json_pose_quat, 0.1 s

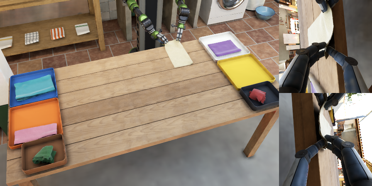R 482 -52 27, 84 51 -16, 19 -2 98, 0, tips 0 -7 147, 12 6 148, -12 6 148. L 489 62 37, 74 -44 -51, -49 17 -86, 0, tips 0 9 146, 12 -6 147, -12 -4 147. Base. Camera 2160 -784 1393, -64 19 -74, 29 96 0
{"right": {"position": [0.482, -0.052, 0.027], "rotation": [0.284, 0.411, 0.639, 0.584], "gripper": 0.000, "thumb": [0.000, -0.007, 0.147], "index": [0.012, 0.006, 0.148], "middle": [-0.012, 0.006, 0.148]}, "left": {"position": [0.489, 0.062, 0.037], "rotation": [0.220, -0.468, 0.731, -0.445], "gripper": 0.000, "thumb": [0.000, 0.009, 0.146], "index": [0.012, -0.006, 0.147], "middle": [-0.012, -0.004, 0.147]}, "base": [0.000, 0.000, 0.000]}

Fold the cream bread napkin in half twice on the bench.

{"right": {"position": [0.492, -0.052, 0.048], "rotation": [0.249, 0.441, 0.654, 0.562], "thumb": [0.000, 0.000, 0.144], "index": [0.012, -0.002, 0.145], "middle": [-0.012, -0.001, 0.145]}, "left": {"position": [0.496, 0.062, 0.050], "rotation": [0.220, -0.478, 0.698, -0.486], "thumb": [0.000, 0.005, 0.144], "index": [0.012, -0.002, 0.145], "middle": [-0.012, -0.001, 0.145]}}
